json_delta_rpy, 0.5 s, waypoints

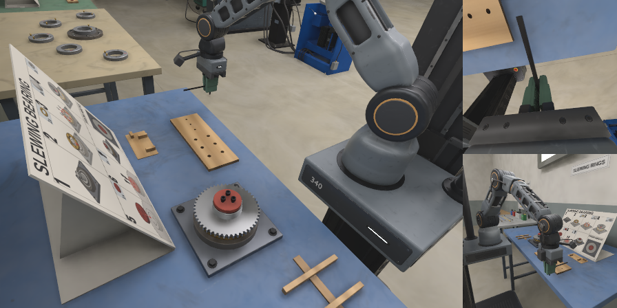R 218 -501 71, 0 -1 -100, -3 -100 1, 5. Base. Camera 652 214 482, -47 -61 -63, -83 55 8

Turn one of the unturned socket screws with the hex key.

{"arm": {"position": {"x": 93.2, "y": 171.3, "z": 60.7}, "rotation": {"roll": 0.4, "pitch": 0.0, "yaw": 0.9}, "grip": 0.00}, "base": {"forward": -0.1, "left": 0.0, "turn_left": 0.0}}
